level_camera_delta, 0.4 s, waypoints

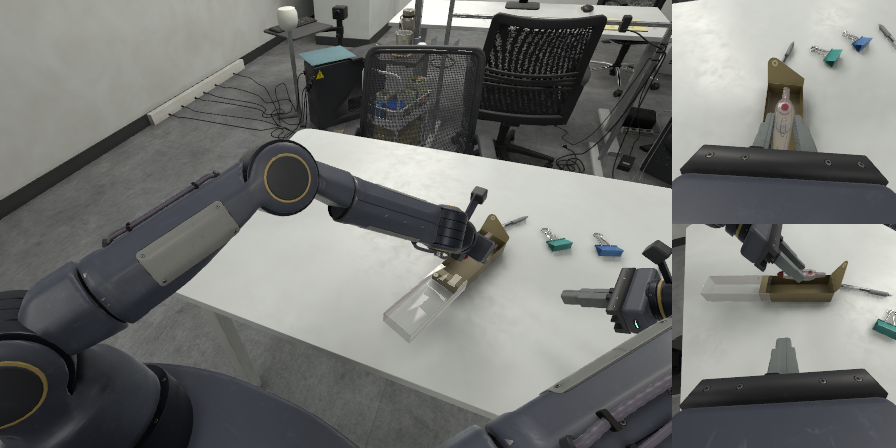R 405 566 379, -58 64 51, 66 0 75, 0. L 285 592 543, 53 70 47, 66 0 -75, 27. Camera 659, -4 69 73, 100 5 0

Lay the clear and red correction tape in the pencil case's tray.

R500500500500500500501 L502521503500500500494
